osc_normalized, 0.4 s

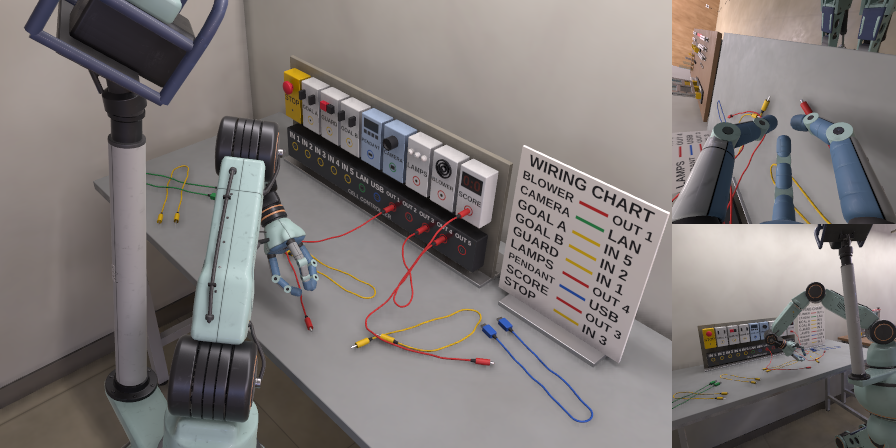R 284 270 82, -2 -79 -61, 8 61 -79, 19, tips 0 -17 147, 15 9 146, -15 9 146. Base. Camera -272 -687 1044, 45 67 -59, 83 -56 -1

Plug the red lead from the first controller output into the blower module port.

[-0.042, -0.018, -0.209, 0.020, 0.066, -0.196, 0.72, 0.000, 0.000, 0.000, 0.000, 0.000, 0.000, 0.000, 0.000, 0.000, 0.000, 0.000, 0.000]
